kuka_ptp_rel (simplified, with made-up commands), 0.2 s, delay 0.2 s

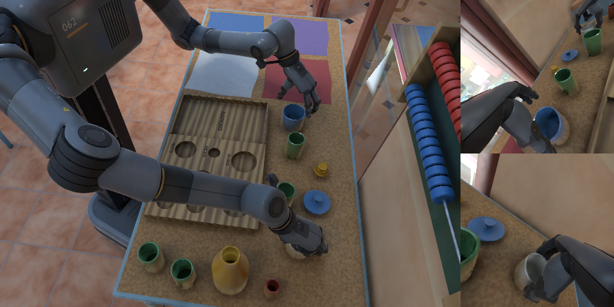R joints 78 33 -110 65 57 -26 68, 728 -88 40, 0 -1 -100, 97 24 0, 56, tips 18 11 124, 27 84 125, 6 82 125, -13 42 57. L joints 2 25 -4 115 23 -77 7, 542 303 98, -1 0 -100, -99 14 1, 96, tips 17 9 123, 29 -103 124, 6 -103 125, -13 -40 67. Torso joints 698. Base. Camera 719 -433 836, -29 51 -81, 87 49 0

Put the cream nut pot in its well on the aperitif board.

R: PTP_REL {A1 1.84, A2 1.84, A3 0.30, A4 2.86, A5 0.85, A6 -1.20, A7 -0.39}
R: GRIP(40.9)
L: PTP_REL {A1 -0.04, A2 0.00, A3 0.02, A4 -0.04, A5 0.02, A6 0.08, A7 -0.04}
L: GRIP(95.6)
